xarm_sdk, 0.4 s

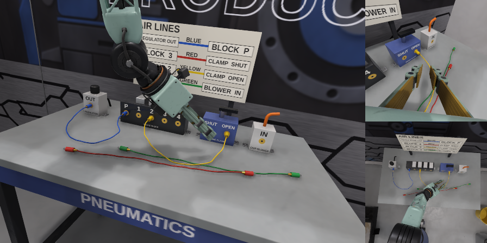R 889 -332 965, 48 -58 -66, -78 -62 -1, 27. Camera 270 -383 1241, 90 20 -38, 26 -96 11
arm.set_servo_cartesian([888.7, -332.5, 965.1, -178.7, -48.7, -52.4])
arm.set_gripper_position(129)

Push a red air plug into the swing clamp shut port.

arm.set_servo_cartesian([862.3, -419.1, 942.6, -179.8, -49.1, -70.0])
